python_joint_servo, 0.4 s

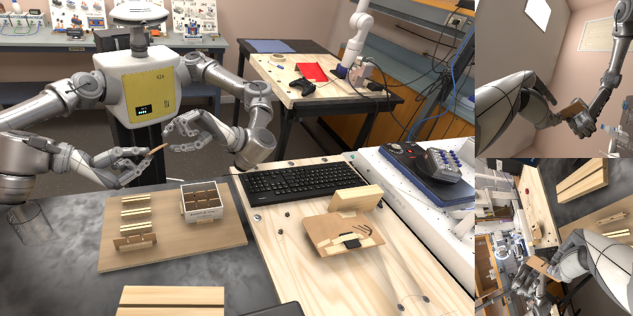R joints 51 80 -37 91 -36 52 -98, 636 -256 257, 5 98 17, 61 11 -78, 0, tips 17 43 134, 18 58 135, 7 48 68, -11 47 60. L joints 90 26 -81 62 30 67 34, 637 -190 274, -5 -98 -17, 62 10 -78, 9, tips 16 -32 134, 17 -69 135, 7 -47 81, -11 -43 72. Torso joints 624. Base. Camera 1118 -436 657, -56 55 -62, 64 76 9
right.servo_j([0.894, 1.402, -0.653, 1.587, -0.624, 0.906, -1.707])
right.gripper.move(0.000)
right.move_thumb(0.017, 0.043, 0.134)
right.move_index(0.018, 0.058, 0.135)
right.move_middle(0.007, 0.048, 0.068)
right.move_ring(-0.011, 0.047, 0.060)
left.servo_j([1.567, 0.447, -1.407, 1.080, 0.518, 1.162, 0.602])
left.gripper.move(0.009)
left.move_thumb(0.016, -0.032, 0.134)
left.move_index(0.017, -0.069, 0.135)
left.move_middle(0.007, -0.047, 0.081)
left.move_ring(-0.011, -0.043, 0.072)
torso.move(0.624)
base.move(0.000, 0.000, 0.000)

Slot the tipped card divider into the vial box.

right.move_thumb(0.018, 0.054, 0.131)
right.move_index(0.020, 0.048, 0.132)
left.servo_j([1.571, 0.410, -1.411, 1.050, 0.521, 1.154, 0.606])
left.gripper.move(0.002)
left.move_thumb(0.016, -0.038, 0.134)
left.move_index(0.017, -0.063, 0.135)
left.move_middle(0.006, -0.047, 0.080)
left.move_ring(-0.011, -0.043, 0.071)
